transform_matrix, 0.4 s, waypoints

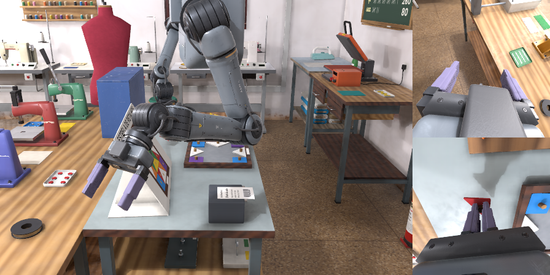R 140 -366 902, 0 0 -100, -100 4 0, 11. L 306 563 1096, 49 59 -64, 77 -64 0, 94. Base. Camera 202 1301 1489, -14 -93 -34, -99 15 0
right matrix: -0.038 -0.999 -0.001 0.140 -0.999 0.038 0.001 -0.366 -0.001 0.001 -1.000 0.902; gripper: 0.011
left matrix: 0.411 0.767 0.493 0.306 0.494 -0.642 0.587 0.563 0.766 0.002 -0.643 1.096; gripper: 0.094
base: 0.000 0.000 0.000

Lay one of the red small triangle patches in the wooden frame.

right matrix: 0.014 -1.000 -0.004 0.050 -1.000 -0.014 0.001 -0.309 -0.001 0.004 -1.000 0.909; gripper: 0.000
left matrix: 0.411 0.767 0.492 0.306 0.494 -0.641 0.587 0.563 0.766 0.002 -0.643 1.096
